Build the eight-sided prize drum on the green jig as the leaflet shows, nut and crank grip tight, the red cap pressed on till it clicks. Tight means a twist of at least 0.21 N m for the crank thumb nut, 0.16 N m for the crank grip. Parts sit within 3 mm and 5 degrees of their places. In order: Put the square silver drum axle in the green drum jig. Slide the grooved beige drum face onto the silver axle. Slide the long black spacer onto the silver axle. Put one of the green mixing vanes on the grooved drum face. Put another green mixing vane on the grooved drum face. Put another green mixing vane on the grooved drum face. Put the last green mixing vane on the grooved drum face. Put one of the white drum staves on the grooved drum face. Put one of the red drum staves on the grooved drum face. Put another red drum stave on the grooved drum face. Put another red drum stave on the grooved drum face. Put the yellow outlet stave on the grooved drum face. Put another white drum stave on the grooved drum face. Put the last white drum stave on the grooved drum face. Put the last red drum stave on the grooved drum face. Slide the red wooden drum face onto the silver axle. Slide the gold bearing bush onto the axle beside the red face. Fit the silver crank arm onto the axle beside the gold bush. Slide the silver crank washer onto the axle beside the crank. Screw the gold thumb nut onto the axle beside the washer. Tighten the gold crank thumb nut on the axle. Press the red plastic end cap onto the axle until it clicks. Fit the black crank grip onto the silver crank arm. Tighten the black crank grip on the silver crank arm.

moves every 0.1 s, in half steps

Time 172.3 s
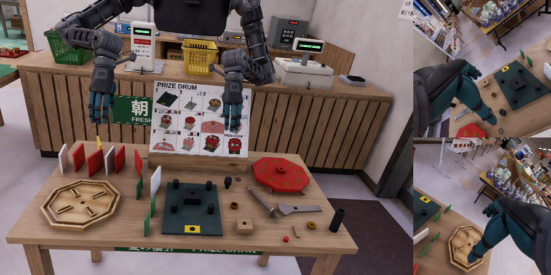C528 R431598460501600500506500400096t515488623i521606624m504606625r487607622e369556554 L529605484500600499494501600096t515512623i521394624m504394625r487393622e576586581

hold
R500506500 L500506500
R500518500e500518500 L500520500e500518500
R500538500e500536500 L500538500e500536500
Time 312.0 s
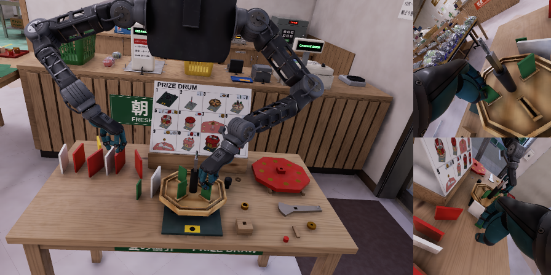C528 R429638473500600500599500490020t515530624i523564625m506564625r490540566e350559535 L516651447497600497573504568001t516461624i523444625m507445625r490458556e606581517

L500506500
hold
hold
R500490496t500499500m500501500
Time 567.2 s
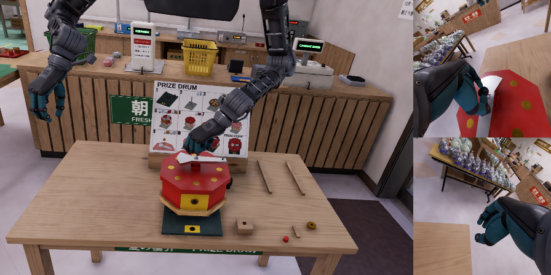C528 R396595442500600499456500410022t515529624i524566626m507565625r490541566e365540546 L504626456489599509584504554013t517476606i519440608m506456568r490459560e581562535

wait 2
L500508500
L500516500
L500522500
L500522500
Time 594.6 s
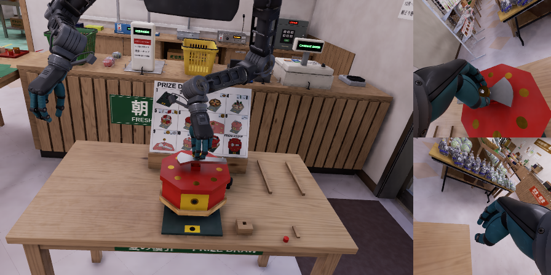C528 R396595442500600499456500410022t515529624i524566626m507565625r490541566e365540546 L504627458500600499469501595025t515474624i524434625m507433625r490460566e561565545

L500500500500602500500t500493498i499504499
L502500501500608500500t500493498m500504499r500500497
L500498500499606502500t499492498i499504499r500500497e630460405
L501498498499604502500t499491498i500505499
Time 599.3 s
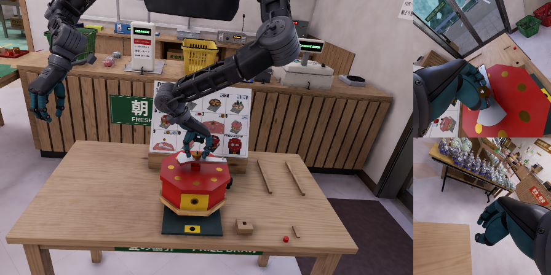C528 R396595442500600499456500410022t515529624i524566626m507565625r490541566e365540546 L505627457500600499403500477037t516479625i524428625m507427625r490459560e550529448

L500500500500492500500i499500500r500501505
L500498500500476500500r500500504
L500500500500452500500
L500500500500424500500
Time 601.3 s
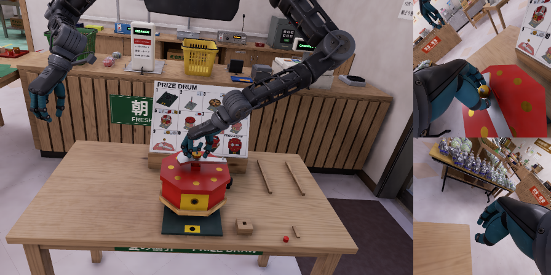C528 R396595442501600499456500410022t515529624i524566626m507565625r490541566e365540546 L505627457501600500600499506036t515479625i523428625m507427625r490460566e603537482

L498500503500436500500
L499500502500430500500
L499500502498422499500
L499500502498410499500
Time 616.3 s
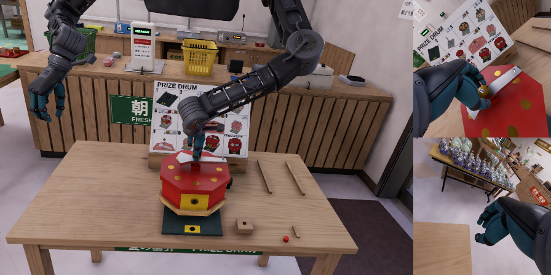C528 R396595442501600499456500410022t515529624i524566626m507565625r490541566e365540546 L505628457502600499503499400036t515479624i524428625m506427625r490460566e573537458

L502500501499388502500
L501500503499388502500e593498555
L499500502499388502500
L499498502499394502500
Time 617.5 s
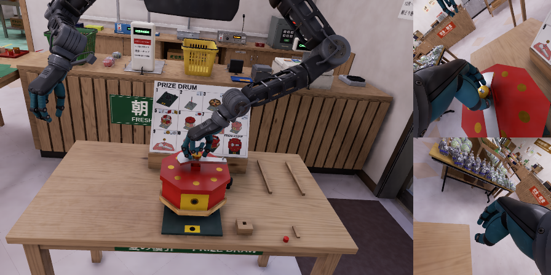C528 R396595442501600499456500410022t515529624i524566626m507565625r490541566e365540546 L505628458501600500597499524036t515479624i524428625m506427625r490460566e605542491

L497500501498420499500
L497502501498408499500
L499500502498396499500
L499500502498388499500e418564632
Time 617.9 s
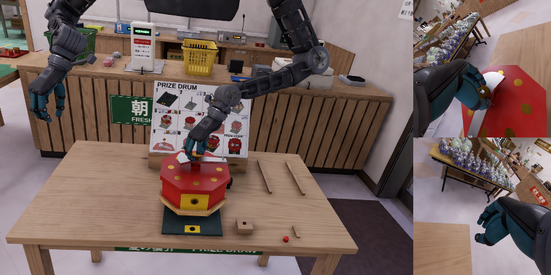C528 R396595442501600499456500410022t515529624i524566626m507565625r490541566e365540546 L505628458500600500561500579036t515479624i524428625m506427625r490460566e598554515

L499500502498386499500
L498500499498384499500
L497500501498384499500t500495500i500504500m500505500e360544585
L496500502499386497500e358534551
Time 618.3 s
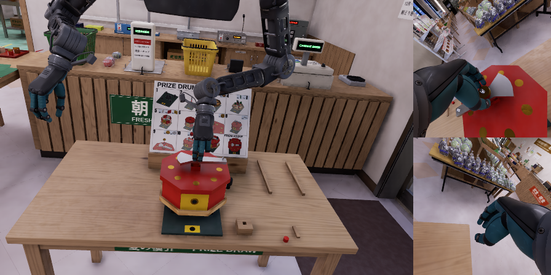C528 R396596442500600499456500410022t515529624i524566626m507565625r490541566e365540546 L505628458499600499485501599034t515478624i524429625m506428625r490460566e575564536

L497500501501396498500i500504500m500505500e389526504
L496500500501420498500t500496500i500504500m500505500e430520473
L498498499499450497500t500501500i500505500m500505500
L497498501501476498500i500505500m500505500
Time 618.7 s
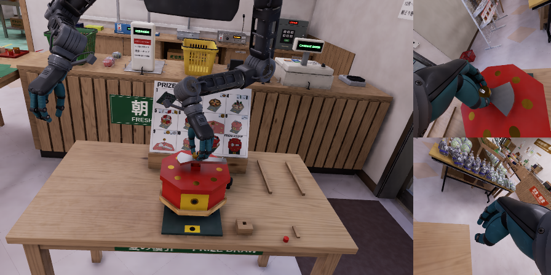C528 R396596442500600499456500410022t515529624i524566626m507565625r490541566e365540546 L505628457500600498434501575026t514475625i524434625m506435626r490460566e559568535

Li500501500m500506500
Lt501494499i500501499m500502499
Lt502489498i499503499m500503498r500500498
L495500501500502500500r500500497
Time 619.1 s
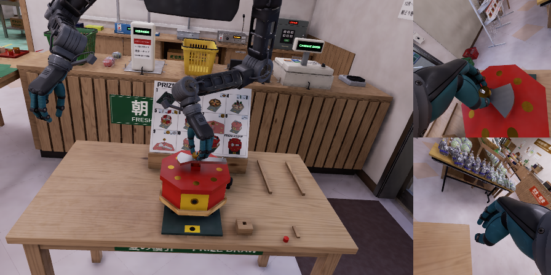C528 R396595442501600499456500410022t515529624i524566626m507565625r490541566e365540546 L505628458500600499431501573025t514475624i524434625m506436626r490460566e557568535

L497500501500516500500i499504499m500504498r500500497
L498500499500536500500i499505499m500506498r500500497e548494489
L501500498500566500500r500500497
L498500499500594500500t500491498i500506499r500500497
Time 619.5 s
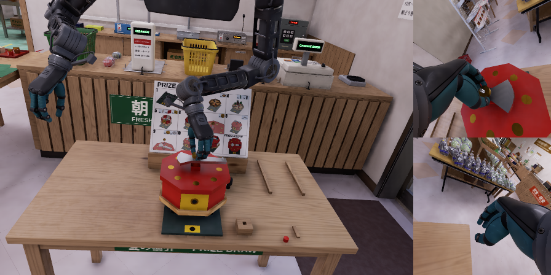C528 R396595442501600499456500410022t515529624i524566626m507565625r490541566e365540546 L505628457501600499451501587024t515474624i523434625m506436626r490460562e566567533

L500500500500612500500r500500497e636464446
L500500500501618503500r500499497
L500500500501618503500t500490498m500505498
L499500502502618501500t500489497i499506498m500506497r500499498
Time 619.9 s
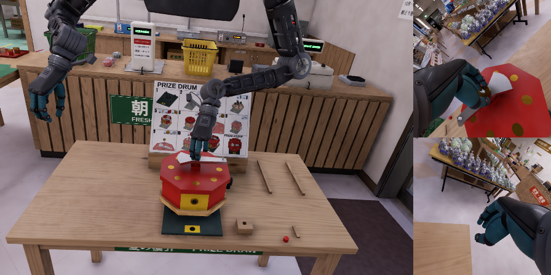C528 R396596442501600499456500410022t515529624i524566626m507565625r490541566e365540546 L505628457501600499529501596024t515474624i524435626m506436626r490459558e592558521

L499500502502612501500r500499498e581430383
L499500502502606501500
L500500500503596502500r500499499
L500500500503586502500
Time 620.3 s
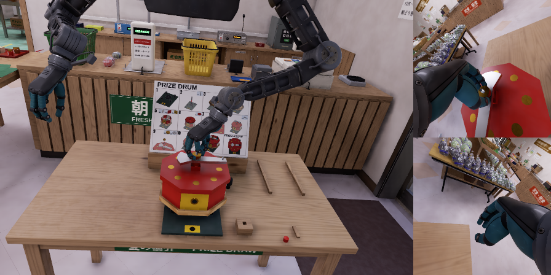C528 R396595442500600499456500410022t515529624i524566626m507565625r490541566e365540546 L505628458501600499586500551023t514474624i524435625m506436625r490458556e604545497

L500500500502578501500
L500500500502572501500
L500500500502568501500
L503500499502564501500
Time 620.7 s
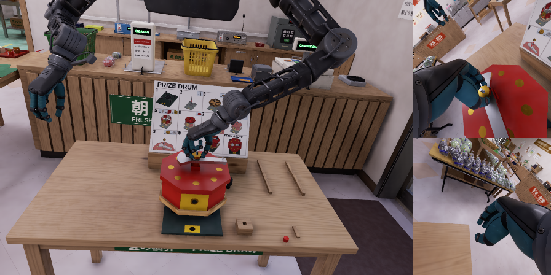C528 R396595442500600499456500410022t515529624i524566626m507565625r490541566e365540546 L505628457500600499600500501023t514474624i524435625m506436625r490458556e602533476

L502500501501566498500
L502500501501572498500
L500500500501586498500
L502500501503600499500
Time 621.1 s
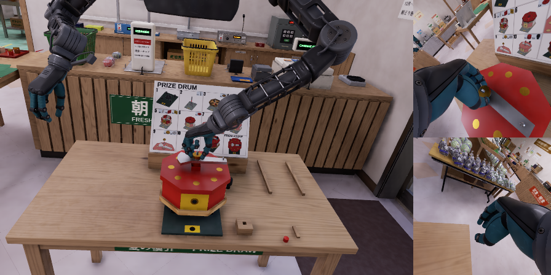C528 R396595442500600499456500410022t515529624i524566626m507565625r490541566e365540546 L505628457500600499592499460023t515473624i524434625m506436625r490458556e595529465

L500500500503610499500
L500500500500616500500
L500500500500618500500e401502451
L500500500501620498500
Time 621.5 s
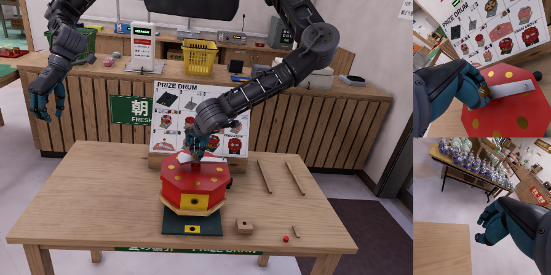C528 R396595442500600499456500410022t515529624i524566626m507565625r490541566e365540546 L505628457499600499529499404023t515473624i524434625m506436625r490458556e578531456

L500500500499620497500
L500500500499620497500e400492469
L501500498498618499500
L501500498498618499500
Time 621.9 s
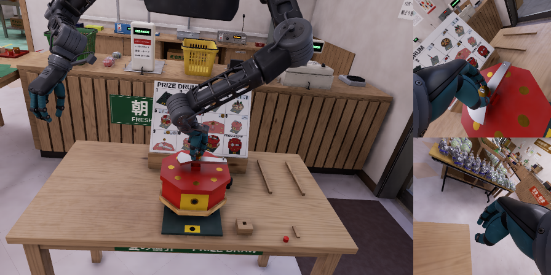C528 R396595442500600499456500410022t515529624i524566626m507565625r490541566e365540546 L505628458500600499448500415023t515473624i524434625m506436625r490458556e559529449

L501500498500618500500e441498493
L499500497499616497500e455506501
L499500497498598499500t499490498m500506498r499499500e475506504
L499500497498572499500
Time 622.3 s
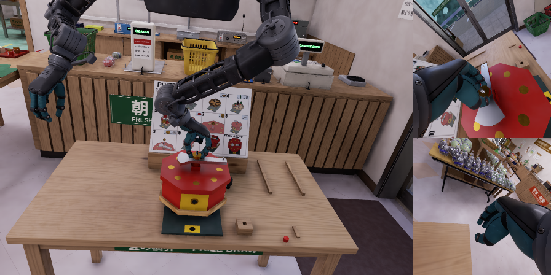C528 R396596442500600499456500410022t515529624i524566626m507565625r490541566e365540546 L505628458501600500405501469023t515473624i524434625m506436625r490457556e550529448

L499498497500540500500
L498498496500516500500
hold
L498500496499500502500
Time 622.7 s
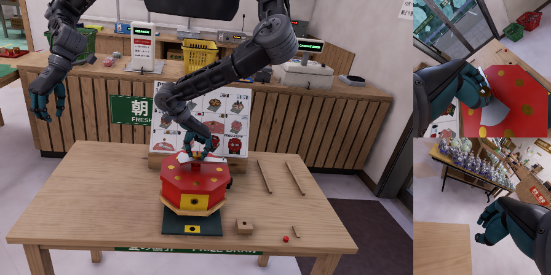C528 R396596442501600499456500410022t515529624i524566626m507565625r490541566e365540546 L505628458501600500400501495023t515474624i524434625m506437625r489457556e548528448

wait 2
Lt498493499i500504499m500503499
Lt500498500i500501500m500501500
Lt500502500i500498500m500498500
Lt500504500i500496500m500496500
L498500499t500505500i500495500m500493500r500501501
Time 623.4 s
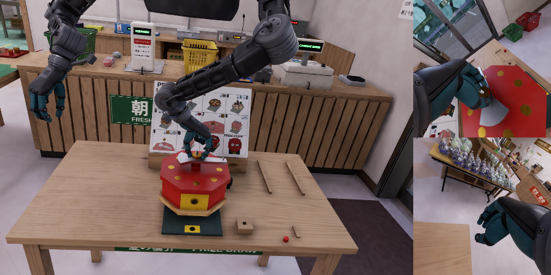C528 R396596442501600499456500410022t515529624i524566626m507565625r490541566e365540546 L505628457501600499400501495028t515476624i524432625m506434625r489457556e548528448

Lm500493500r500502505
Lt500501500m501494500r501503507
Lm501498500r501502507
L499500502500494500500r500501505
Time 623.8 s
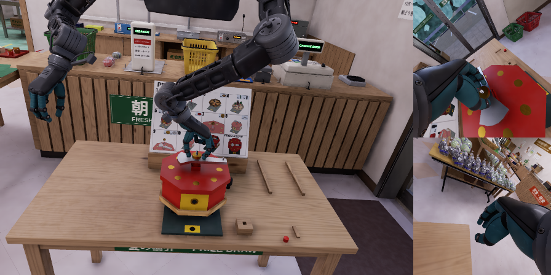C528 R396595442500600499456500410022t515529624i524566626m507565625r490541566e365540546 L505628457500600499400500494036t515479624i524428626m507426625r490460563e548528448

L499500502500480500500m500501500r500500503
L500500500500460500500
L500500500500430500500
L501500498500408500500
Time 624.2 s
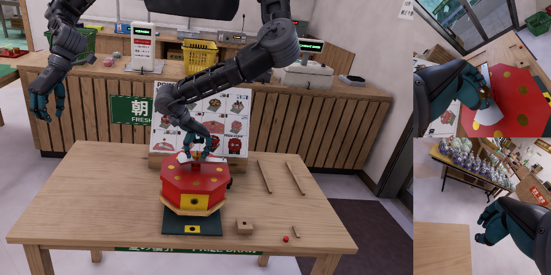C528 R396595442500600499456500410022t515529624i524566626m507565625r490541566e365540546 L505628457501600499409500459036t515479624i524428626m507427625r490460566e551531449

L501500498500396500500
L501500498500394500500t500495500i500506500m500505500e557516517
L501500498500394500500
L501500498500404500500t500495500i500506500m500505500
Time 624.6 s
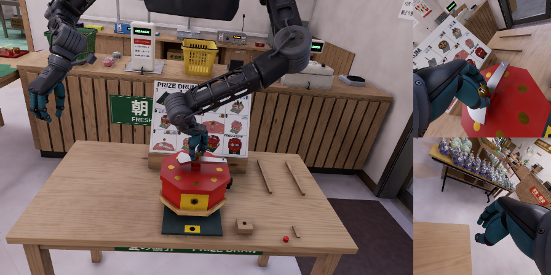C528 R396595442501600499456500410022t515529624i524566626m507565625r490541566e365540546 L505628457501600499460500408028t515475624i524433626m506431626r490460566e562535453

L502502501500426500500t500496500i500501500m500506500
L500500500501458503500t500499500i499502500m500501500
L498500499501496503500t501496499i499503499m500502499
L498500499499532502500t501491498i499506499m499504498r500500497e476492486
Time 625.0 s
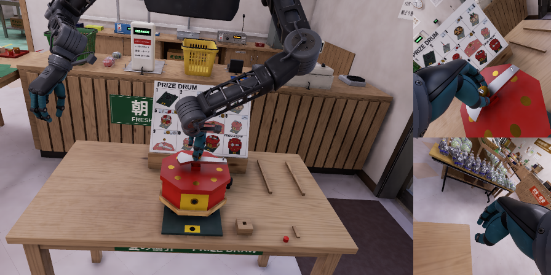C528 R396596442501600499456500410022t515529624i524566626m507565625r490541566e365540546 L505628457501600500480500402025t515473624i524434626m507432626r490460565e569536456

L496500500499568502500t501490497i499506498m499506497
L497500501500594500500t500490497i499506498r500500497
L497500501500606500500t498491497r500500497
L497500501500610500500t495491497m501504499e436480479
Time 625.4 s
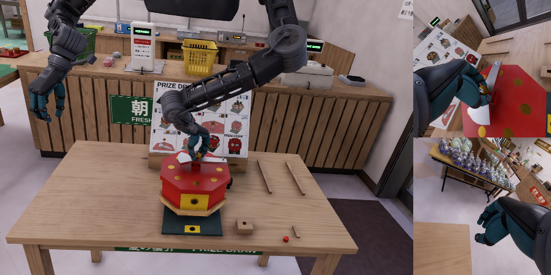C528 R396595442500600499456500410022t515529624i524566626m507565625r490541566e365540546 L505628457500600499426499432023t520472624i523434625m505434624r490460561e559534452

L499498502500608500500t493491498i500507499r500500497
L497498501498600499500t492491498r500499497
L499500502498578499500
L499500502501552498500
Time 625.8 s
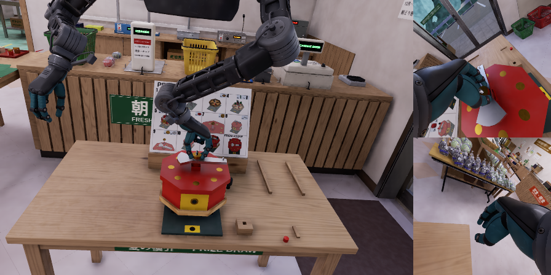C528 R396595442500600499456500410022t515529624i524566626m507565625r490541566e365540546 L505628457500600499401500487023t520472624i524434626m506434625r490459558e550530449

L499500502501526498500t491491497i499506498m500504499r500499498
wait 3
Lt494494498i499503499m501503499r500499500
Lt499499500i500501500m500501500r500499500
Lt500502500i500498500m500498500r500501500
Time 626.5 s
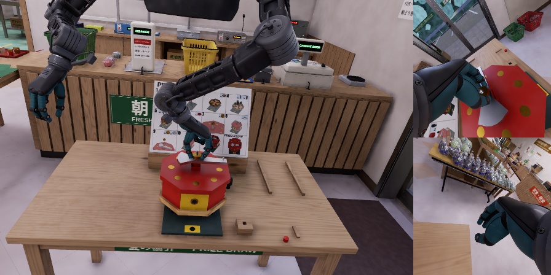C528 R396595442501600499456500410022t515529624i524566626m507565625r490541566e365540546 L505628457501600499400501493024t520473624i524434625m506433625r490457556e549529448

Lt500504500i500496500m500496500r500501500
Lt499505500i500496500m500495500
Lt499503500i500497500m500497500
Lt498502500i500497500r500501503
